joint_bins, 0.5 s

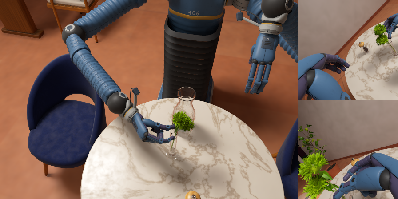R joints 89 37 -84 89 134 -15 29, 862 41 202, -19 96 -22, 98 19 0, 17, tips 16 18 145, 15 64 142, 6 36 78, -9 31 70. L joints 82 44 -34 117 61 -115 48, 673 272 371, 0 0 -100, -100 0 0, 116, tips 15 27 139, 23 -111 142, 6 -111 142, -11 -112 137. Torso joints 230. Camera 1329 116 1003, -59 -19 -79, -27 96 -4

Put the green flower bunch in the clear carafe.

133 127 121 132 125 135 135 35 128 128 128 128 128 128 128 128 128 128 128 128 128 128 128 128 128 128 128 255 128 128 128 128 128 128 128 128 128 128 128 128 128
